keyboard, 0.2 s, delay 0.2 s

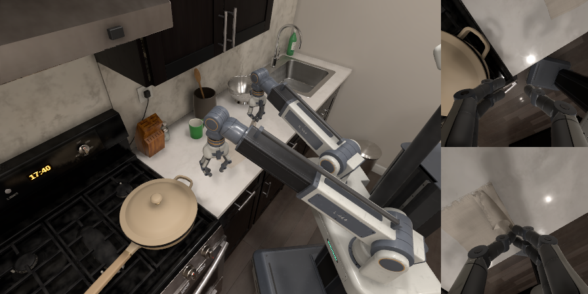R 204 787 1041, 4 100 1, 93 -4 35, 0, tips 0 -6 146, 12 4 147, -12 3 147. L -4 711 611, -1 100 0, 96 1 27, 31, tips 0 24 146, 12 -23 146, -12 -23 146. Camera 952, 2 69 72, 100 -2 0

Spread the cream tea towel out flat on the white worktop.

R> d11 f3 w13 e8 j1 L> d9 f25 w31 e7
